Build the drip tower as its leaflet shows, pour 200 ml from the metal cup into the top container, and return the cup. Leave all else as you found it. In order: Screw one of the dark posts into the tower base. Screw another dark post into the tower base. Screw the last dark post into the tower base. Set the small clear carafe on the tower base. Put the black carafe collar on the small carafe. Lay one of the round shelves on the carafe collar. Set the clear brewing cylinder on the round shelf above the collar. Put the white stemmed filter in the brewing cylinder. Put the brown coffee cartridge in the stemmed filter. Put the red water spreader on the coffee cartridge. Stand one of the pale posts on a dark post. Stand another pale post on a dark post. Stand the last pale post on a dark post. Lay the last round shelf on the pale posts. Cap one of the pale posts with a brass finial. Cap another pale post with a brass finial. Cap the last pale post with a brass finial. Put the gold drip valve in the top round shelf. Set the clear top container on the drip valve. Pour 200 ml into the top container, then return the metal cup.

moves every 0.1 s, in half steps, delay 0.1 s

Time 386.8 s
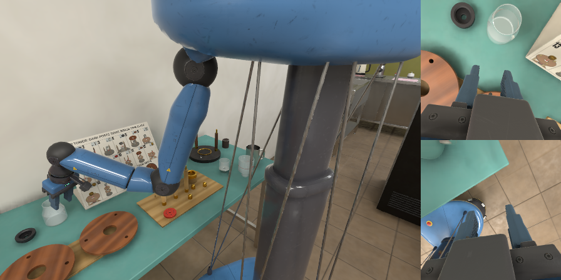C524 R601637510490597521589499547044e589605424 L368632400465593514538500593037e465601393

R397458529520486515500
R397462529517486511500
R396464531515486511500
R396466531514488512500
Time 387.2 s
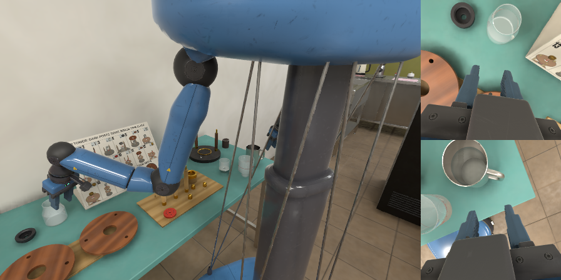C524 R578629516479592532583499556044e591605424 L368632400465593514538500593037e465601393

R396466531512488512500
R395468528511486509500
R395472528510486508500
R394474526508486508500
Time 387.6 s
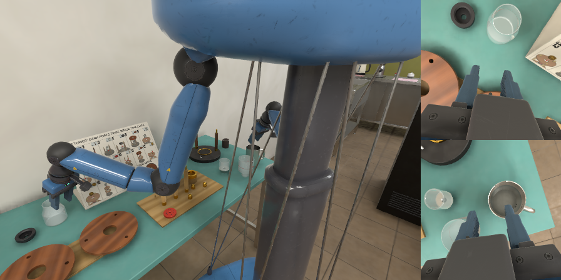C524 R555622522470588538577500563044e591605432 L368632400465593514538500593037e465601393

R392476520506486507500
R392478516503486503500
R392480510501486503500
R393482497499486502500
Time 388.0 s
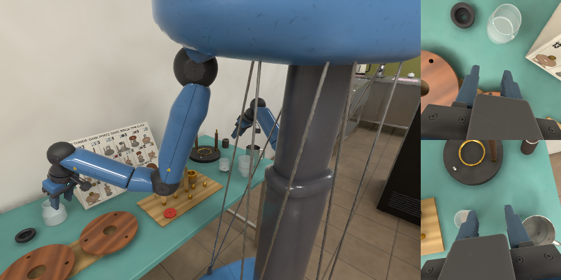C524 R531617526463585537570500571044e585604444 L368632400465593514538500593037e465601393

R394486484500486500500
R397492471499486497500
R402496455495486496500
R410498441494486493500
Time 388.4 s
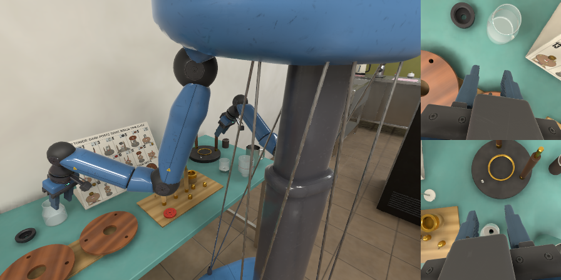C524 R508614521461586532563499578044e576602450 L368632400465593514538500593037e465601393

R415502433493488491500
R420504426491488490500
R425502424490488487500
R426502422489488485500
